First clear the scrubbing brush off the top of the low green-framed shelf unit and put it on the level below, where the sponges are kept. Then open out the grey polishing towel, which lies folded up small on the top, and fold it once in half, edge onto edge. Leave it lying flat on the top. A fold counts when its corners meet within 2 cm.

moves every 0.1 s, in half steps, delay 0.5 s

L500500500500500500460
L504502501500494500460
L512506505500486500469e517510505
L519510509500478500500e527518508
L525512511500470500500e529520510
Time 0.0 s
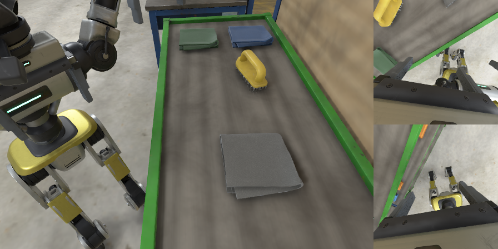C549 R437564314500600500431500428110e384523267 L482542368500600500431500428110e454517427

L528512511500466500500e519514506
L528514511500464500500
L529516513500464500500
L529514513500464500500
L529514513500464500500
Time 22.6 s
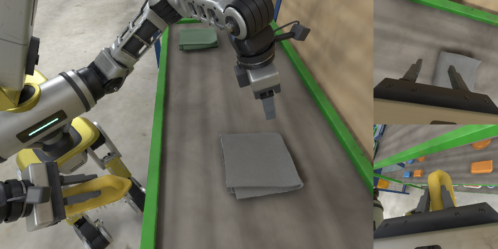C549 R442611303558566548533534412026e353585235 L539585338535594500502500400065e485548398

R513594536
R528592538500500500500
R539588538
R553580537
R566570535
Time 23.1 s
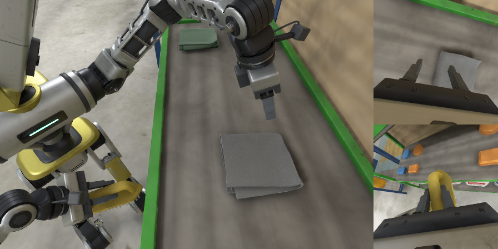C549 R442637313557566548534534412026e360596234 L539585338535594500502500400065e484548398

R577560534
R584552532
R591542528
R595536526
R598532526
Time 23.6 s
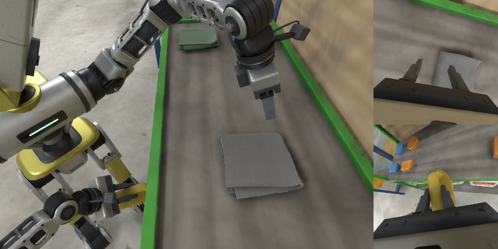C549 R450661323557566548534535413026e375615240 L539585338535594500502500400065e484548398

R596532525
R588528522
R577524518
R563518511
R551514503
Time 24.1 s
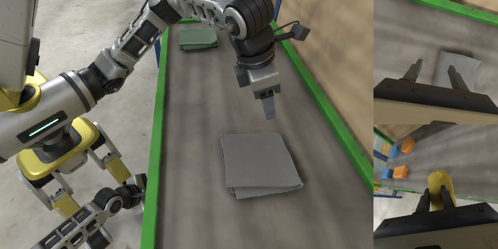C549 R472675332557566549534535413026e394623253 L539585338535594500502500400065e484548398

R545510498
R538510499
R523506499
hold
hold
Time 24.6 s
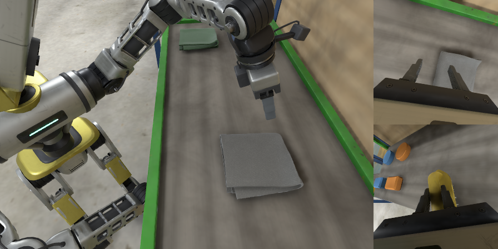C549 R493683338557566548534535413026e409623268 L539585338535594500502500400065e484548398

hold
R501502499
R501506499
R501508499
R500508500
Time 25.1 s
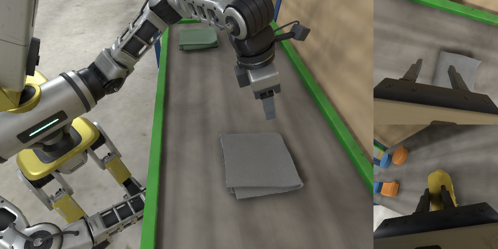C549 R501685338557566548534534412026e413624275 L539585338535594500502500400065e484548398

R500508500
R500510500
R500510500
R500512500
R500500500
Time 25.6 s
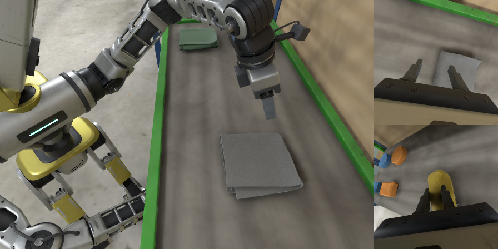C549 R501687338557566548534534412026e413625275 L539585338535594500502500400065e484548398

hold
hold
hold
hold
hold
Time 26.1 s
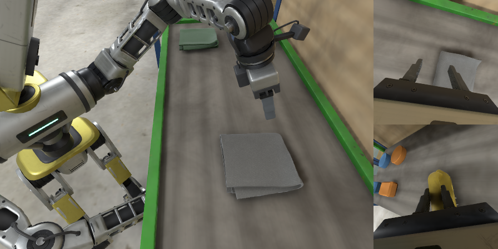C549 R501688338557566549534535413026e412626276 L539584338535594500502500400065e484548398

R500500500500500500520
hold
hold
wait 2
R490488493
R476474481
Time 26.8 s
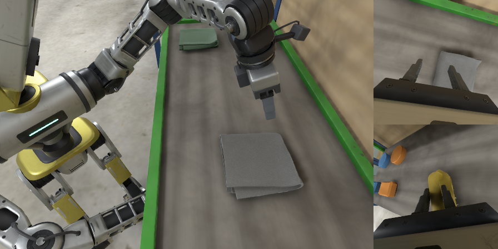C549 R501688338558566548534534412043e412626276 L539585338535594500502500400065e484548398

R464464471
R457464470
R446468470
R429474471
R415476469
R408478468
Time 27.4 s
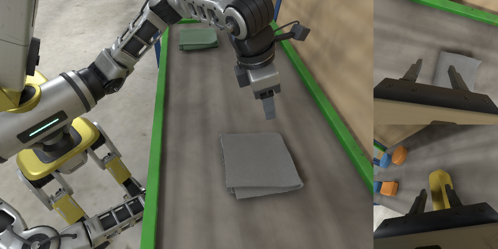C549 R499685336558566548534534412046e411624272 L539585338535594500502500400065e484548398

R406478470
R403480470
R405482468
R405486466
R411494461
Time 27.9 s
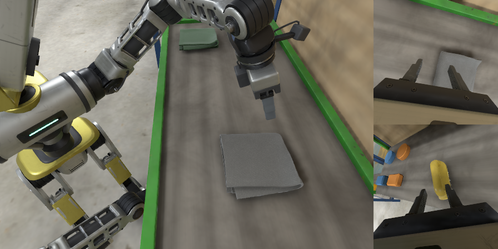C549 R482677328558566548534534412046e400619255 L539585338535594500502500400065e484548398

R418504456
R434510460
R451510467
R472506480
hold
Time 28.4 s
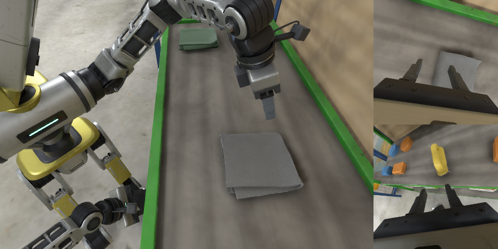C549 R457671319558566548534534412046e377618242 L539585338535594500502500400065e484548398

R499502499
hold
hold
R500496500 L500496500
R500486500e500488500 L500486500e500486500
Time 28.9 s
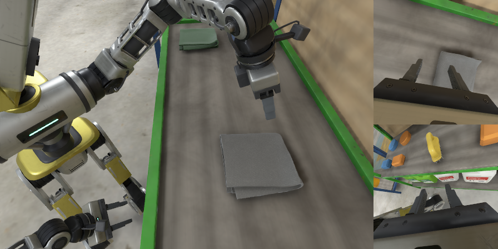C549 R442673310558566548534534412046e360615236 L539585338535594500502500400065e484548398

R501474499e500474500 L500472500e500472500
R500462500e500462500 L500462500e500462500
R500454500e501456499 L500454500e499458499
R500450500e501454499 L500450500e497456497
R500454500e500456500 L500454500e499458499
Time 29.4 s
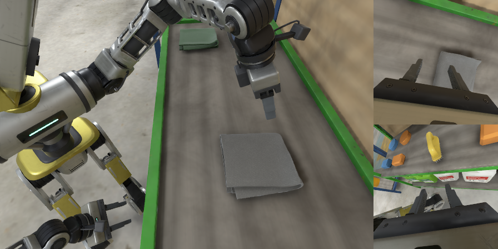C549 R441672310558566548534534412046e360614236 L539584338535594501502500400065e484548398

R500458500e500460500 L500458500e500460500
R500462500e500462500 L500464500e501462501
R500462500e500462500 L500462500e501460501
R500460500e501458501 L500460500e500458500
R500458500e500458500 L500458500e500458500
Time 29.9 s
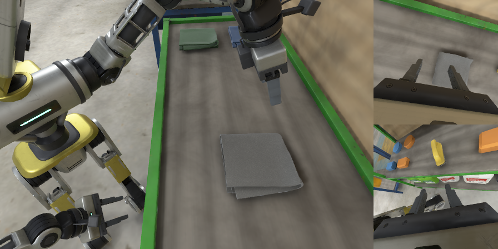C549 R441661310558566548534534412046e359604236 L539572338535594500502500400065e484538398

R500458500e500458500 L500458500e500458500
R500460500e500458500 L501458501e500458500
R500458500e500458500 L501458501e500458500
R500458500e500460500 L500458500e500458500
R500458500e500458500 L499458499e500458500
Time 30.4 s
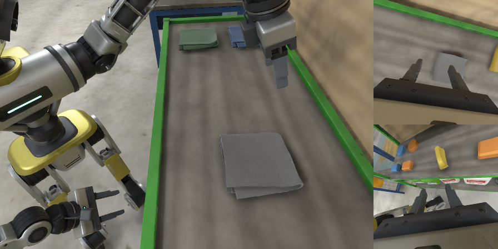C549 R441650310558566548534534412046e359593236 L539562338535594500502500400065e484527398

R500462500e501460501 L500460500e500460500
R500464500e501462501 L500466500e501462501
R500472500e501468501 L500474500e504464504
R500484500e501480501 L500484500e503476503
Re501494501
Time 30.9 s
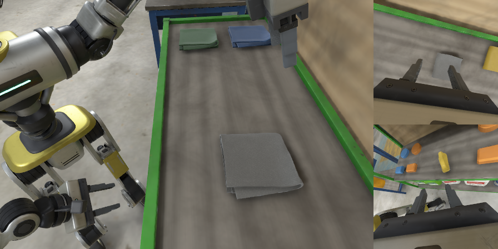C549 R441639310558566548534534412046e359582236 L539550338535594500502500400065e484516398

hold
hold
R500498500 L500498500
hold
L498514493500500503505
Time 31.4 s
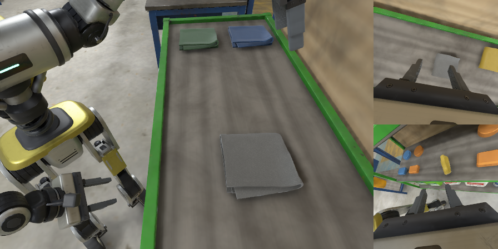C549 R441632310557566548534534412046e360573236 L539543338535594500502500400065e484507398

L493538483500500508500
L490564472499500513500
L487584464499500516500e531536480
L485594460500500518500e535544475
L484598458500500521500
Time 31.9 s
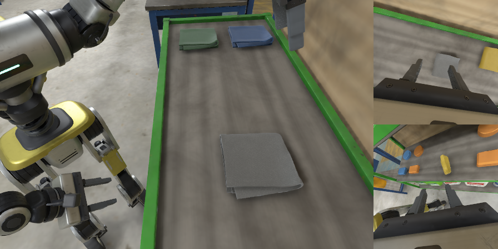C549 R441632310558566548534534412046e360573236 L539543338534594500502500400066e484507398

L482598457500500521500
R500500500 L482598457500500521500
L485596460498500520500
L485590463497502519500
L489578471498502514500
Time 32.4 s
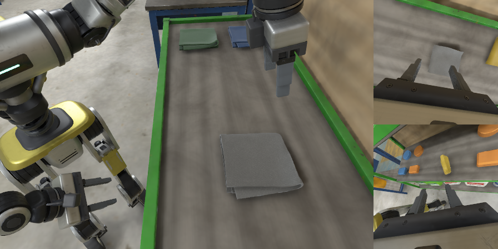C549 R441632310558566548534534412046e360573236 L536564329521598501502500400070e490514394

L492566482500500508500
L497558492
L500550497
L500536500
L499516501
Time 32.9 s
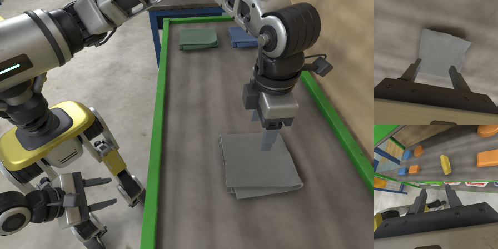C549 R442632310558566548534534412046e360573236 L532589319503600500501500400070e496523382

Le505508507
hold
hold
hold
L500502500
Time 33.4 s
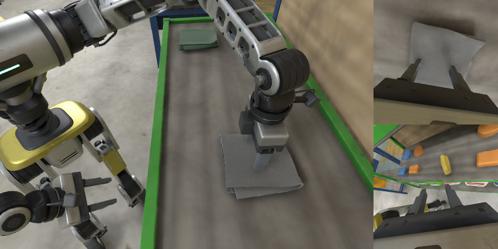C549 R442632310558566548534534412046e360573236 L531602317500600500502500400070e498529378

L500506500
L500510500
L501510499
L500508500
L500508500
L500510500
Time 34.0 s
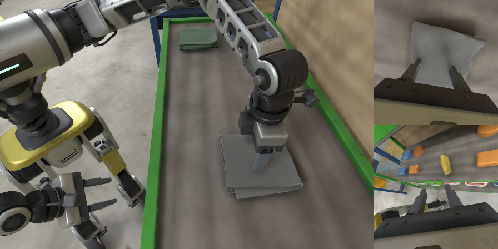C549 R441632310558566548534534412046e360573236 L531602317501600500502500400070e498530379

L500512500
L500512500
L500514500
L500500500
hold
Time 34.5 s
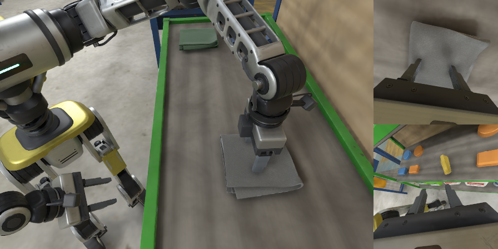C549 R441632310558566548534534412046e360573236 L531604317501600500502500400069e499531379

L500502500
hold
hold
hold
L490502520
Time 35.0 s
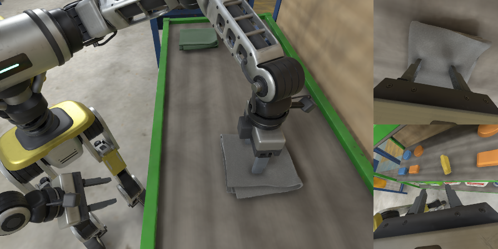C549 R441632310558566548534534412046e360573236 L531605317501600500502500400069e499531379

L478502542
L470504557499500501500
L469504558
L469504561
L469502561
L469504561
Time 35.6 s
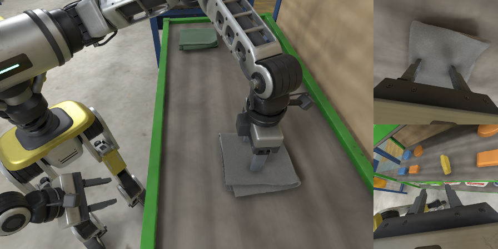C549 R442632310558566548534535412046e360573236 L530604319501600500501500400069e499531381

L468504560
L468504560e489516566
L468504560
L469502561
L469502561
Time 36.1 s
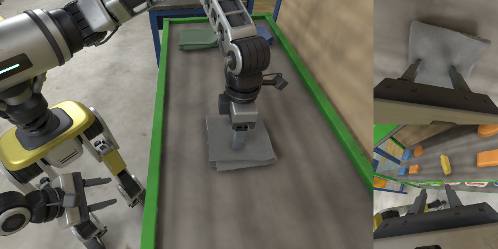C549 R441632310558566548534534412046e360573236 L522604335500600499501499400069e498528398

L468502560
L470496554
L481474534
L490454505
L485452465501500501500
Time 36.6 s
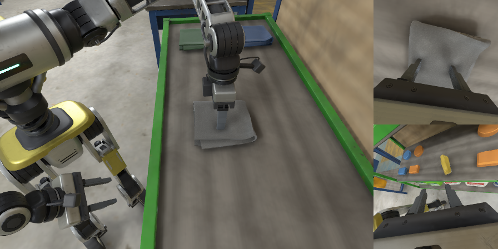C549 R441632310558566548534534412046e360573236 L514604350500600499501499400069e494532416

L477464436e515446441
L469474424e516446428
L469476424e512452427
L477478436
L482486454
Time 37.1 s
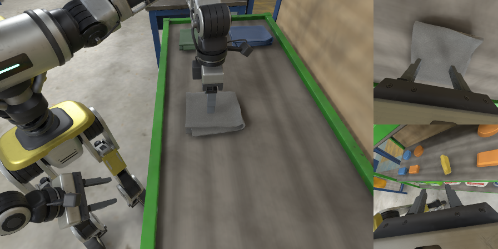C549 R442632310558566548534534412046e360573236 L508598357500600499502499400070e490537428

L492494476
L497498492
hold
hold
L506502503507500501495
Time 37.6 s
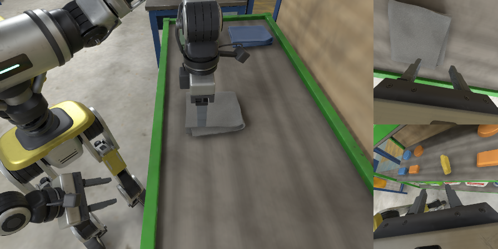C549 R441632310558566548534534412046e360573236 L501591339500600500501500400070e493524411

L512506505516500501500
L517510505524500500500
L520512505530500500500
L522512506533500500500
L522512506534500501500
L520512505533500500500
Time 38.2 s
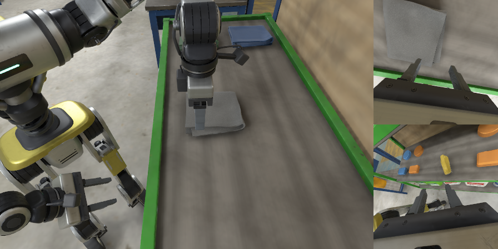C549 R441632310558566548534534412046e360573236 L501591337499600502501502400065e493522407

L517512505528500498500
L513520504520500499500
L509530502513500501500
L504536501
L501534501
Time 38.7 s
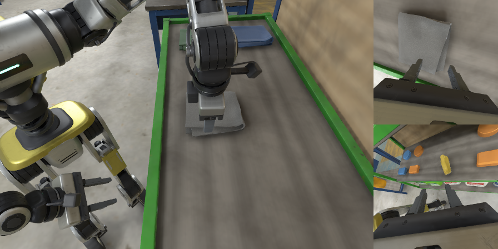C549 R442632310558566548534534412046e360573236 L506594339499596528501528404065e494519391

L499522501
L500508500
hold
hold
L500500500500500500492
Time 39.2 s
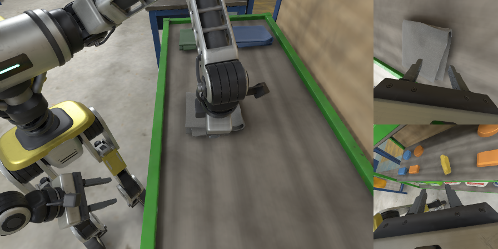C549 R442632310558566548534534412046e360573236 L509600339499590544501544410065e495521380

hold
L500500500500500500492
L500500500500500500492
L500500500500500500492
L500498500500500500492
L500498500500500500492
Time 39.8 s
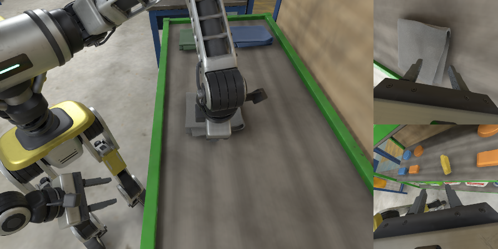C549 R442632310558566548534534412046e360573236 L509603340499590544501544410060e495522379

L500500500500500500492
L500500500500500500492
L500500500500500500492
L500500500500500500492
L500500500500500500492
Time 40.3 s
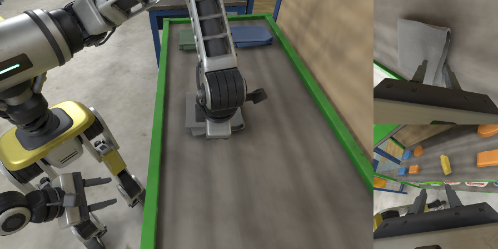C549 R442632310558566548534534412046e360573236 L509603340499590544501544410041e495522379

L500500500500500500492
L500500500500500500493
L500500500500500500495
L500500500500500500496
L500500500500500500497
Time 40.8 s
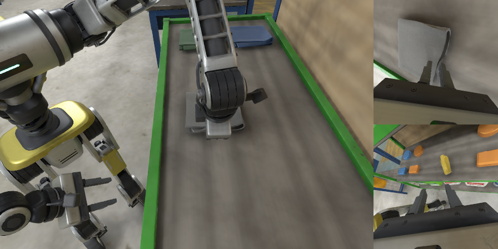C549 R442632310558566548534534412046e360573236 L509603340499590544501544410020e495522379

hold
hold
hold
L499486510499500499500
L500470518
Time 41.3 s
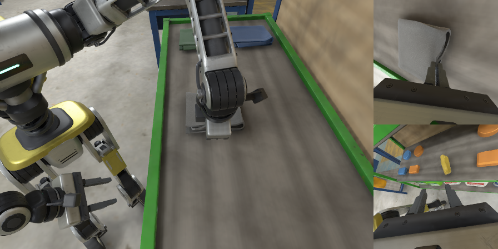C549 R442632310558566548534534412046e360573236 L509603340499590544501544410005e495522379

L500464521497500497500
L500470518
L501484511
hold
hold
L500500500
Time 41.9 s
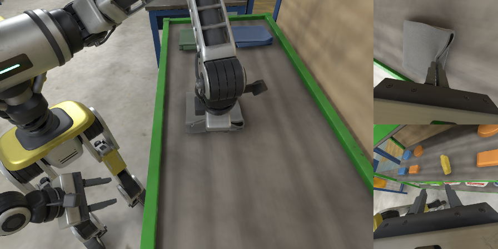C549 R441632310558566548534534412046e360573236 L509598342500590543502543410004e494521382

L500496503
L499478516496500499500
L502458531493502496500e493490561
L504442552487502494500
L505436569485502492500
L505446585483502492500
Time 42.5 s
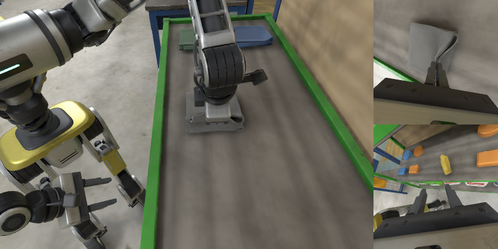C549 R442632310558566548534534412046e360573236 L509596344500591542502542409004e494519386

L505462593481502491500
L505484596482502490500
L502500593482502490500
L499508567487500494500
L500510535494500497500
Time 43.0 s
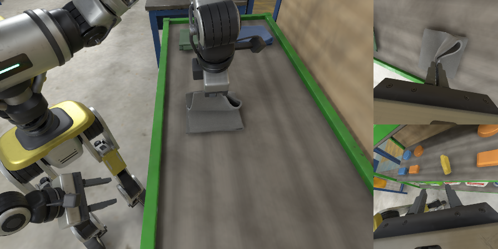C549 R442632310558566548534534412046e360573236 L510584354505594534502534406004e491517404

L502508518500500497500
L501506517
L501506520499498499500e495540514
L499508516496500499500e498540511
L500506503497504497500e496514504
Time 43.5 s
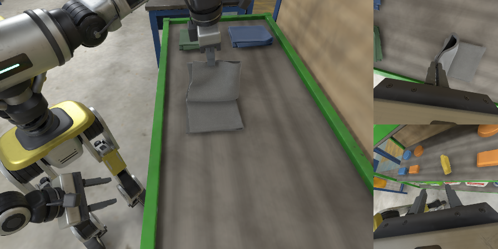C549 R441632310558566548534534412046e360573236 L510580377513598517503516401004e484540436

L501504501500506497500e485474514
L501506514499502499500e466446526
L498508523494498500500e456448531
L498510523494498500500e459460528
L500508518496498499500e466468520
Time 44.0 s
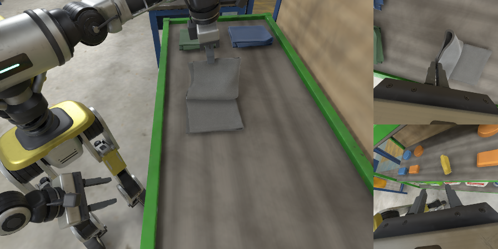C549 R442632310558566548534534412046e360573236 L511582382514598515503515401004e483551439

L500518524494500497500
L500542545491500495500
L498560560488502495500
L497562554488502495500
L498558538493500496500
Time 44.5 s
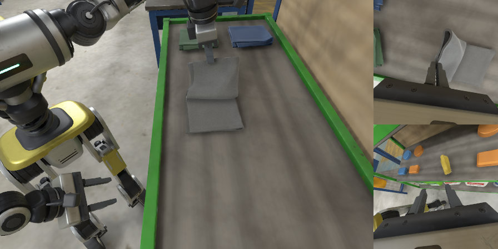C549 R441631310558566548534534412046e360573236 L511584385516598512502512401004e476541445

L499552526
L501538517499500499500
L500518508
hold
hold
